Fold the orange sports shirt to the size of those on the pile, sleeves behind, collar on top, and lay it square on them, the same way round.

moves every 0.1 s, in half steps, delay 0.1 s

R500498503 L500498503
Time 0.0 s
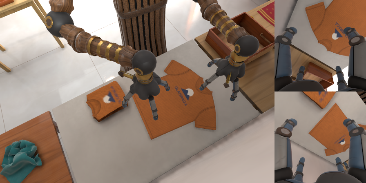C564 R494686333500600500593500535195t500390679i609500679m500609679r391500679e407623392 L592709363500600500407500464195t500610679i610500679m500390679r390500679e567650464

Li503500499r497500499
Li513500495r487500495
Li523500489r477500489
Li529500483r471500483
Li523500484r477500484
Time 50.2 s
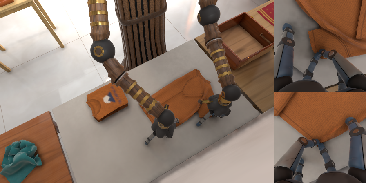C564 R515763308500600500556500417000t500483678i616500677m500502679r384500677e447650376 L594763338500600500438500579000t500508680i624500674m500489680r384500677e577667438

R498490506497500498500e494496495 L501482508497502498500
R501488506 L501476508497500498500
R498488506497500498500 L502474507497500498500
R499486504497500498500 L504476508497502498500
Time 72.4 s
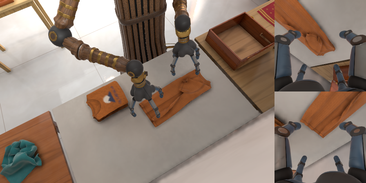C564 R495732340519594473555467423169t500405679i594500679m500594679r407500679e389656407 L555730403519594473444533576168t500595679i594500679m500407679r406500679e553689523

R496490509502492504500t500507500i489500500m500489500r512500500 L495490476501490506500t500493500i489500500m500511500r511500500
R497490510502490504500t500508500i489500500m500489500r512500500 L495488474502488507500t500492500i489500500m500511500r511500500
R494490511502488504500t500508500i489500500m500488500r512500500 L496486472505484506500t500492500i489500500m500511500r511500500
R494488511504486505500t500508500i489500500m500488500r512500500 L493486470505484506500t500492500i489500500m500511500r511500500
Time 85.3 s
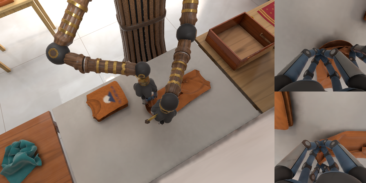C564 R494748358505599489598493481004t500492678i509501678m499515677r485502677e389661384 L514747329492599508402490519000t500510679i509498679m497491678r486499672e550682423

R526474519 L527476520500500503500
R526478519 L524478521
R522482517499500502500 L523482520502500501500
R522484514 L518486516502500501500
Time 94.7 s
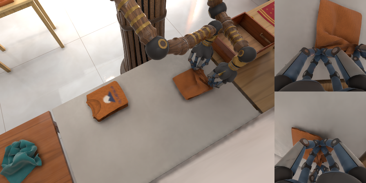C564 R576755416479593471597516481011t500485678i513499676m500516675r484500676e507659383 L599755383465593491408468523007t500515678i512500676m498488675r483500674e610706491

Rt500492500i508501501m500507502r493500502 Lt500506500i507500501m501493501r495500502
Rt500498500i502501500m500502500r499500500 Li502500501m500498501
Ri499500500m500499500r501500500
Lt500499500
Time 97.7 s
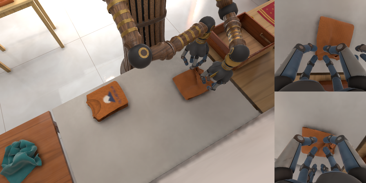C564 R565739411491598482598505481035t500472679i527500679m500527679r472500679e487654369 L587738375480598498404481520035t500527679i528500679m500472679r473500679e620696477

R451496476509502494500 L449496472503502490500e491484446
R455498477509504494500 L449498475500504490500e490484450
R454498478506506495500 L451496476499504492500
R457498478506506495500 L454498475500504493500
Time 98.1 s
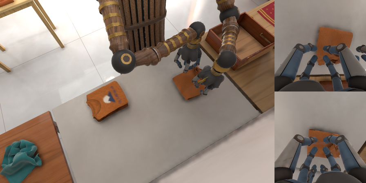C564 R555738405496599488598501479035t500472679i527500679m500527679r472500679e470654364 L576738369488599501403488522035t500527679i528500679m500472679r473500679e619693465

R460500477507504498500e438496489 L454498478500504493500
R461500479507504498500e443494490 L457498481500504493500
R463498480505504496500e442498494 L462498481500504493500
R468498483505504496500e447500498 L465498484499504494500
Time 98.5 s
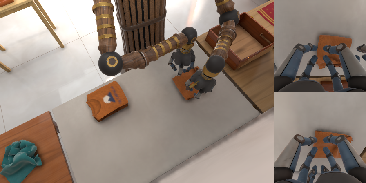C564 R546738400499600493597499476035t500472679i527500679m500527679r472500679e456654362 L566738364494600503403493525035t500527679i528500679m500472679r473500679e615690455

R472498487505504496500e456498499 L468498486499504494500
R476500489 L473498490
R480500490501502498500 L479498492500502497500
R488498493501502498500 L486500495
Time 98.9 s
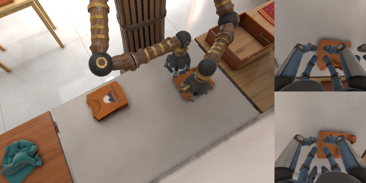C564 R540738397501600496596498474035t500472679i527500679m500527679r472500679e445654361 L560738360497600503404497527035t500527679i528500679m500472679r473500679e612687448

R492498497 L491498498
L496498499
R499500502 L499498502
hold
hold
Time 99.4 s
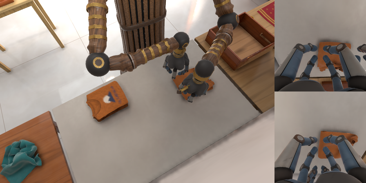C564 R539738396502600496596497473035t500472679i527500679m500527679r472500679e442654361 L558738359498600503404497527035t500527679i528500679m500472679r473500679e611687446

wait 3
R500498503 L500500503
hold
R500500503 L500498503
hold
hold
R500500503501502498500t500495500i505500500m500505500r495500500 L502498504
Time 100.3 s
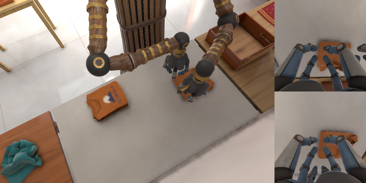C564 R539738396502600496596497473035t500472679i527500679m500527679r472500679e442654361 L558738359498600503404497527035t500527679i528500679m500472679r473500679e611687447

R499502504 L506498509
R498504506501500498500t500496500r496500500 L511500516499502502500
R498506506502500497500 L513500522498502506500
R498508509504502495500 L519498529497502508500e517512535
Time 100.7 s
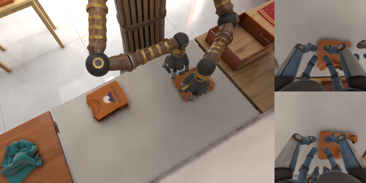C564 R539739397503600498596497472044t500468679i532500679m500532679r468500679e441655362 L560738362497600502404496528035t500527679i528500679m500472679r473500679e612688449

R497510510505502494500 L522498534497502508500e520512540
R497512510503502492500 L525500536497502508500
R497516510503502492500 L526500542496504509500
R496518512506502492500 L527498545496504509500e525512556
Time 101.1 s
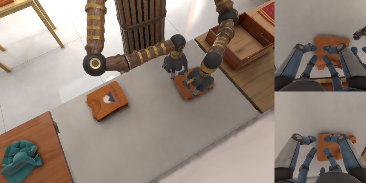C564 R539742399508600500595493470045t500468679i532500679m500532679r468500679e437658363 L565738369490600499405491530035t500527679i528500679m500472679r473500679e615692459

R496518512507502490500 L525500546496502509500e537500555
R494520511507502490500 L525502546496502512500e527504560
R496520509507502490500 L521502548495504514500e511516566
R497520508506504489500 L514500548495504514500
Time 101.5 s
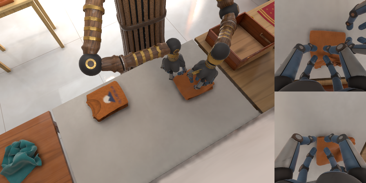C564 R538746401514599506594488468045t500468679i532500679m500532679r468500679e431662367 L570738379482598495407485533035t500527679i528500679m500472679r473500679e621695474

R497522508506504489500 L509502549496504512500
R497522508507502490500 L504504545496502509500
R498522503506502492500 L501506543497500508500
R499522502504502495500 L499508544497500508500
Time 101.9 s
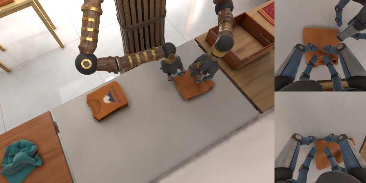C564 R538751402522597510592483465045t500468679i532500679m500532679r468500679e424666371 L572739389473596490409479536035t500527679i528500679m500472679r473500679e619700490

R500522503 L498512543497500508500e488512556
R500520503 L497514540497500508500e491508553
R500520500 L496516539497500508500e492506551
R500518500 L495516536497500508500
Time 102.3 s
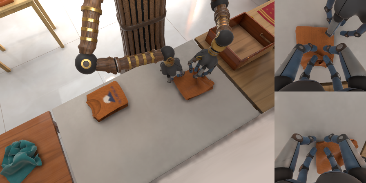C564 R539756403523597511592482465045t500468679i532500679m500532679r468500679e422669373 L571742397468594486410475536035t500527679i528500679m500472679r473500679e616704504

R499516502 L495514534496500505500
R499516502 L495514531496500505500
R499514502 L492514527498500506500
R499510502 L493512522499500504500e509492524
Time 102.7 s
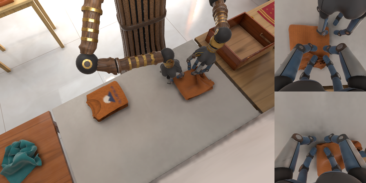C564 R539760402523597511592482465045t500468679i532500679m500532679r468500679e423670374 L570745404464592483411472537035t500527679i528500679m500472679r473500679e615704515

R499508502 L494508518e520486517
R499506502 L498506513499500502500e524484511
L497504508e524486505
R500502500
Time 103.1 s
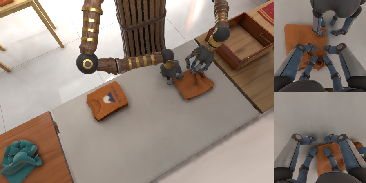C564 R538762403523597511592482465044t500468678i532500679m500532679r468500679e423671375 L569747407462591482412471537035t500527679i528500679m500472679r473500679e618701520

Rt500499501
hold
Rr499500500
Rt500501501i498500500m500497500r502500500
Rt500504500i496500500m500495500r505500500 L499500502
R502504497t500504500m500495500 L499502502
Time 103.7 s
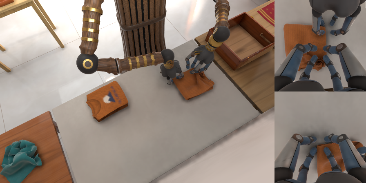C564 R538762402523597511592483465042t500469679i532500679m500531679r469500679e423671374 L569747407462591482412470537035t500527679i528500679m500472679r473500679e620700520

R501504496t500505500i495500500m500494500r505500500 L499506502
R501502496t500504501i495500500m500494500r505500500 L499510502
R501502496t500503501i495500500m500494500 L500512503
R501504496t500504500i495500500m500494499r505500500 L500514503
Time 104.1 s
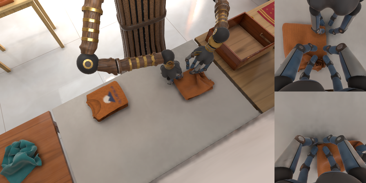C564 R539762401523597511592482465028t500477679i525500679m500524679r476500679e423671374 L569750408462591482412470537035t500527679i528500679m500472679r473500679e619700521

R501504496t500504500i495500500m500494499r505500500 L499516502
R501504496t500504500i495500500m500494499r505500500 L499516502
R501502496t500503501i495500500m500495500r504500500e501494496 L499516502
R501502496t500503501i495500500m499495500r504501501e501494496 L500516500
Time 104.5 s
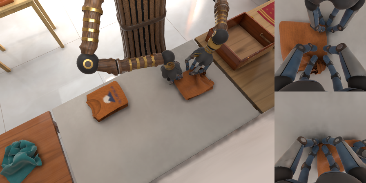C564 R539762400523597511592482465018t500482678i521500679m501519679r481499678e423671374 L569753408462591482412470537035t500527679i528500679m500472679r473500679e619700521

R500504497t500503501i495500500m499494500r504501501e501498498 L500512500
R500504497t500504500i494500499m498494499r505501500 L499510502
R501504496t500504500i494500500m498493499r505501500 L499508502
R501504496t500505500i495500500m497493499r505501500 L499504502
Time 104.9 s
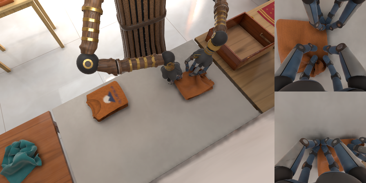C564 R540763399523597511592482465009t500486679i515500679m503515680r486499679e424670374 L569756408462591482412470537035t500527679i528500679m500472679r473500679e619700522

Rt500504500i495500500m497493499r505501500 L499502502
Rt500505500i493500499m497497499r506501500 L499500502
R497506500t500506499i492500499r508501500
Rt500507499i490500500r509501500
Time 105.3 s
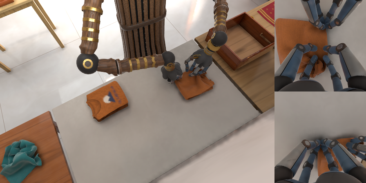C564 R540762399523597511592482465006t500489680i512500681m504514681r489499681e424670373 L569757408462591482412471537035t500527679i528500679m500472679r473500679e619700522

Rt500509500i490500499r504501499
Rt500510498i490500497m496493497r506500497
Rt500515491i477499489m496479489r522500490
Rt500523483i463498478m497466479r537499479
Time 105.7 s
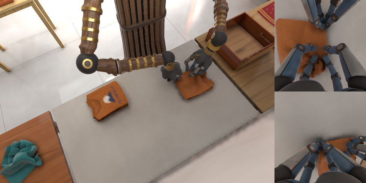C564 R539762399523597511592482465005t500491683i510502684m503516682r489501683e424669373 L569757408462591482412471537035t500527679i528500679m500472679r473500679e619700522

Rt500529478i455498469m497458471r545499471
Rt500530479r543499470
hold
hold
Lt500495500i494500500m500506500r505500500e510496497
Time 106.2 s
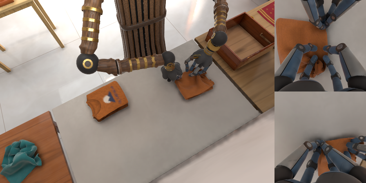C564 R540762399523597511592482465004t500490682i508501683m504513681r493501682e424669373 L569757408462591482412471537035t500527679i528500679m500472679r473500679e619700522

L500500503r510500500e521488496
L505500504t500495500i494500499m500506499r505500500e525484496
L506500505t500495500i494500499m500506499r506500500e525484496
L511500506t500497500i498500499m500502499r501500499
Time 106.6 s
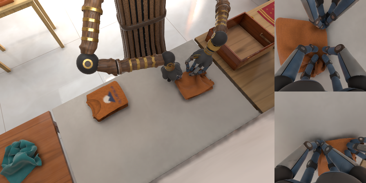C564 R540762399523597511592482465004t500490682i508501683m504513681r493501682e424669373 L570757408462591482412471537025t500522679i523500679m500478679r479500679e622698521

L510500507500500500500t500495497i491500496m500509496r510500496
L513500510501500498500t500498500i498500500m500502500r502500500
L516500509t500495498i493500497m500507497r507500497
L518500509501500498500t500490495i486500492m500514492r514500492
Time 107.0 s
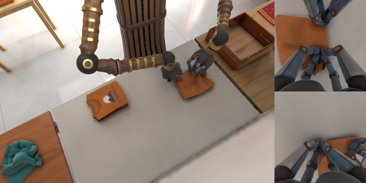C564 R540762399523597511592482465003t500490682i508501683m504513681r493501682e424670373 L572757409463591483412471537014t500517677i516500677m500484677r485500677e625696522

L520500510t500501501i502500501m500498501r498500501
L520500513501500498500t500499500i499500500m500502500r502500500
L520502513t500495497i493500496m500508496r508500495
L522502514501500496500t500503502i504500503m500496503r495500503
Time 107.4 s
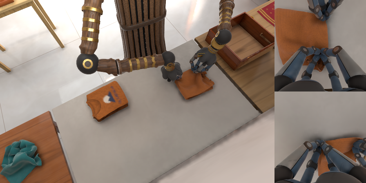C564 R540762399523597511592482465003t500490682i508501683m504513681r493501682e424670373 L577757411464592483411472537009t500515677i514500676m500486676r487500677e627694525

L526500515502500494500r494500503
L530500517503500492500
L531502518503500492500
L531502518503500492500
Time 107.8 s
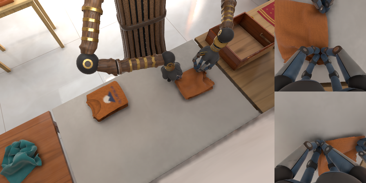C564 R540762399523597511592482465003t500490682i508501683m504513681r493501682e424670373 L583758415467593484410475536014t500517679i517500679m500484679r484500678e629692527

L531500518505500494500
L528500516505500494500
L523500512503500492500
L517498510502500494500
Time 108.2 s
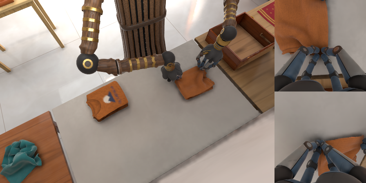C564 R540762399523597511592482465003t500490682i508501683m504513681r493501682e424670373 L590758418472595487409478536016t500518679i518500679m500483679r483500679e632689529

L512496507502500494500
L510490503502500494500
L509480502504500495500
L507474500504500495500
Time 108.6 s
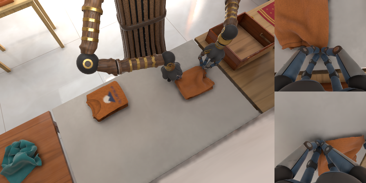C564 R540762399523597511592482465003t500490682i508501683m504513681r493501682e424670373 L594757420476596489408482535016t500518679i518500679m500483679r483500679e634687530

L507472500
L506472499501500496500
L501474498
L500478497502500497500
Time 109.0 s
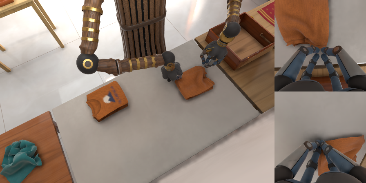C564 R540762399523597511592482465003t500490682i508501683m504513681r493501682e424670373 L596752420479597490408484535016t500518679i518500679m500483679r483500679e636686528

L501482498
L500486500
L500490500
hold
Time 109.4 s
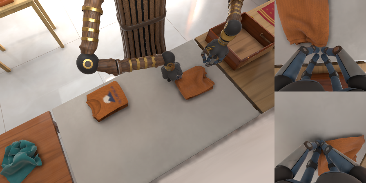C564 R540762399523597511592482465003t500490682i508501683m504513681r493501682e424670373 L596748419481598491407485535016t500518679i518500679m500483679r483500679e637685526

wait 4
L497500500
hold
hold
L497498500
hold
hold
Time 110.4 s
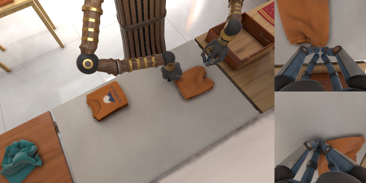C564 R540762399523597511592482465003t500490682i508501683m504513681r493501682e424670373 L596747419481598491407485535016t500518679i518500679m500483679r483500679e637685526

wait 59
L498498496501500498500t500502500i502500500m500497500r497500500
L494496491t500508500i508500500m500492500r492500500
L491494486500500497500t500513500i513500500m500487500r486500500
L487494480501500496500t500512500i513500500m500487500r487500501
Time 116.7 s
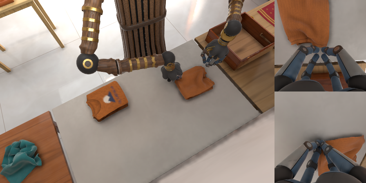C564 R540762399523597511592482465003t500490682i508501683m504513681r493501682e424670373 L596747418481598492407485535020t500520679i519500679m500480679r481500678e637686524

L483492472504500495500m500491500
L482490464505500494500r496500500
L478488459503500492500
L475488454503500492500
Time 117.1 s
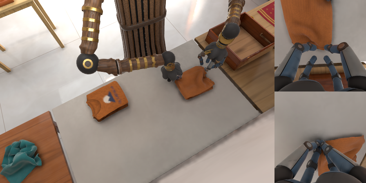C564 R540762399523597511592482465003t500490682i508501683m504513681r493501682e424670373 L593745412485599494407488534044t500532679i532500679m500468679r468500679e637687514

L473488450504500491500
L472490447504500491500e497498410
L469490445504500491500e495494409
L467490443506500489500
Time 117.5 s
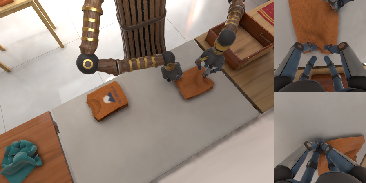C564 R540762399523597511592482465003t500490682i508501683m504513681r493501682e424670373 L587743401491600498406492534045t500532679i532500679m500468679r468500679e636688496

L466492445506500489500e491482401
L465494444504500488500e506460395
L465494444504500488500e499458394
L463494445506502489500e490456396
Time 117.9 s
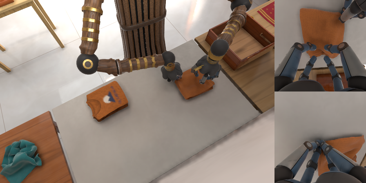C564 R540762399523597511592482465003t500490682i508501683m504513681r494501682e424670373 L580742388499600503406498534045t500532679i532500679m500468679r468500679e635683474

L462498447506502489500e485452399
L461500446503500490500e472464410
L457504448501500488500e459480422
L455510449500500490500e452486427
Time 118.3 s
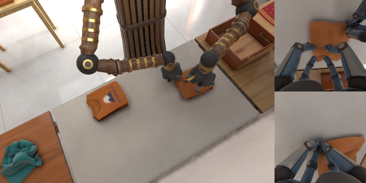C564 R540762399523597511592482465003t500490682i508501683m504513681r494501682e424670373 L572741376508599508406505534045t500532679i532500679m500468679r468500679e631674452

L455514449500500490500
L459518452502500491500
L461522459502502491500
L468522466499502492500
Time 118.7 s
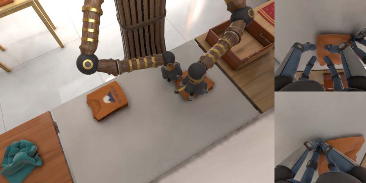C564 R540762399523597511592482465003t500490682i508501683m504513681r494501682e424670373 L563744364516598510407512534045t500532679i532500679m500468679r468500679e619671436

L478522479499502492500
L488520489499500492500
L495520496499500494500e482496487
L500520500e492498494
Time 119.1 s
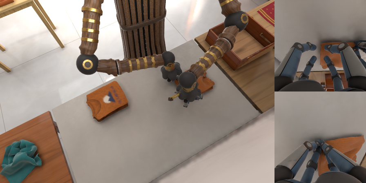C564 R540762399523597511592482465003t500490681i508501683m504513681r494501682e424670373 L558749358523597511408518535045t500532679i532500679m500468679r468500679e610671429

L502520501
L500522503
L500522503
L500520503
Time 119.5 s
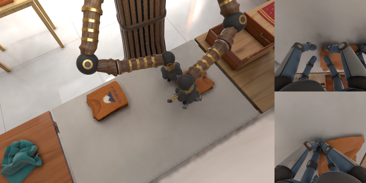C564 R540762399523597511592482465003t500490681i508501683m504513681r494501682e424670373 L558754358524596511408519535045t500532679i532500679m500468679r468500679e609671428

L502518501
L502518501
L500516503
L502512504
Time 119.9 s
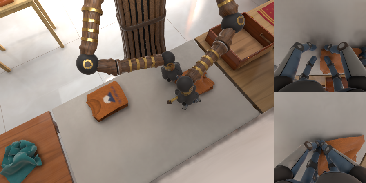C564 R540762399523597511592482465003t500490681i508501683m504513681r494501682e424670373 L558759358524597511408518535045t500532679i532500679m500468679r468500679e607673429

L503510502
L502510501
hold
L500504503
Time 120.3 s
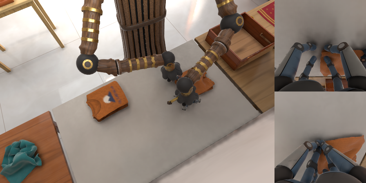C564 R540762399523597511592482465003t500490681i508501683m504513681r494501682e424670373 L558762358524597511408518535044t500532679i532500679m500468679r468500678e607674429

Lr499500501
Lt500501500
Rt500529480
hold
hold
Lt500502501i500499500
hold
hold
hold
Lr500499500
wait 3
Lr500501500
Lt500500501i498500500m500502500r502501500
L500502503t500496501i495500500m500505500r505501500
L499502504
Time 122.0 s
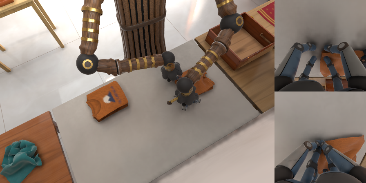C564 R540762399523597511592482465003t500490681i508501683m504513681r494501682e424670373 L558762358523597511408518535044t500532678i532500679m500468679r468500679e607674430

L498504506t500495500i495500500m500505500r505500500
L498504506t500495500i495500500m500505500r506500500
L500504507t500495500i495500500m500505500
L498504509t500495500i495500500m500505500r506501500
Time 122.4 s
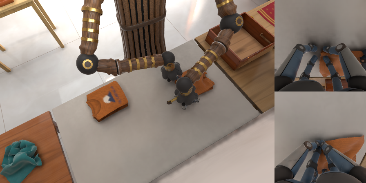C564 R540762399523597511592482465003t500490681i508501683m504513681r494501682e424670373 L557762359523597511408518535032t500525679i526500679m500473679r473499679e607675430

L497504508t500495500i495500500m500506500r506502499
L498504506t500496500i495500500m500506500r507502499e500496497
L498504506t500496500i495500500m500506500r507502499
L498504506t500496500i495501500m500506499
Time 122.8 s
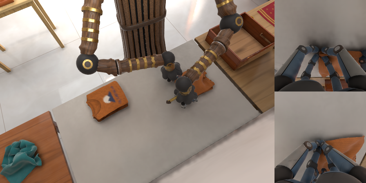C564 R540762399523597511592482465003t500490681i508501683m504513681r494501682e424670373 L557762360524597511408518535020t500519679i520499679m500480679r477498680e607675430

L497504508t500496501i494501500m500506500r502503499
L497504508t500495500i494500500m500506500
L497504508t500495500i494500500m500506500
L498506509t500494499i494500499m500507499
